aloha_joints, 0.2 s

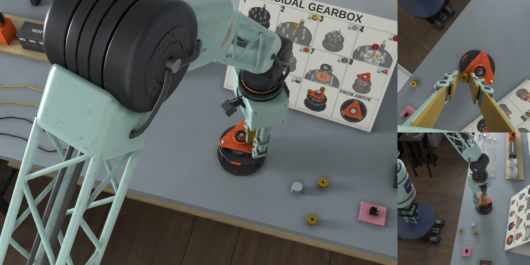R joints 17 40 103 0 37 40, 770 -226 122, 0 0 -100, 83 55 0, 32. Torso joints 165. Camera 158 -328 1204, 48 19 -86, 29 -96 -6
[0.295, 0.704, 1.793, -0.003, 0.642, 0.695, 0.18, 0.165]

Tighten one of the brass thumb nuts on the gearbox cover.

[0.296, 0.704, 1.793, -0.002, 0.642, 0.341, 0.18, 0.165]
